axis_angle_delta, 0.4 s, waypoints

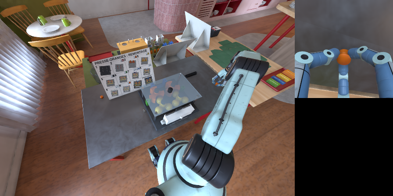R 323 -588 836, 0 0 -100, 97 -24 0, 16, tips 0 -16 144, 14 8 144, -14 7 143. Base. Camera 38 183 1489, 49 -21 -85, -38 -92 0

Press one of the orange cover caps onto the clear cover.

position: 0.8 1.8 6.0; rotation: -0.51 0.23 0.83 0.5; gripper: 0.2; thumb: 0.0 2.1 -1.3; index: -2.7 -1.6 -2.1; middle: 2.7 -1.3 -2.0
base: 0.0 0.0 0.0
